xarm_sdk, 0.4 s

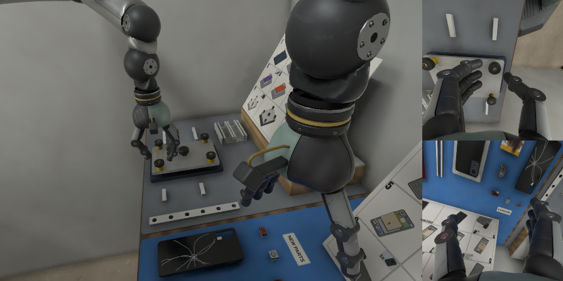R 398 -220 193, 0 0 -100, 0 100 0, 126, tips 0 -75 145, 23 74 147, 0 74 147, -23 74 147. L 373 197 92, 0 0 -100, -91 41 0, 39, tips 0 29 145, 23 -27 147, 0 -27 147, -23 -27 146. Base. Camera 188 -349 464, 46 71 -53, 82 -57 -5
right.set_servo_cartesian([398.0, -219.9, 193.0, 180.0, -0.1, -180.0])
right.set_gripper_position(850)
right.move_thumb(0.0, -75.3, 145.1)
right.move_index(23.0, 73.7, 146.7)
right.move_middle(0.0, 73.7, 146.7)
right.move_ring(-23.0, 73.7, 146.7)
left.set_servo_cartesian([372.7, 196.9, 91.7, 180.0, 0.0, -114.2])
left.set_gripper_position(260)
left.move_thumb(0.0, 28.8, 145.2)
left.move_index(23.0, -26.6, 146.6)
left.move_middle(0.0, -27.5, 146.9)
left.move_ring(-23.0, -26.9, 146.3)
base.move(0.0, 0.0, 0.0)

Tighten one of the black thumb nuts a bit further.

right.set_servo_cartesian([398.0, -220.1, 193.1, 180.0, -0.1, -180.0])
right.move_index(23.0, 73.6, 146.8)
right.move_middle(0.0, 73.6, 146.8)
right.move_ring(-23.0, 73.6, 146.8)
left.set_servo_cartesian([368.7, 195.7, 77.7, 179.9, -0.1, -105.1])
left.set_gripper_position(247)
left.move_thumb(0.0, 27.3, 145.2)
left.move_index(23.0, -26.0, 146.2)
left.move_middle(0.0, -27.2, 146.8)
left.move_ring(-23.0, -26.5, 146.2)
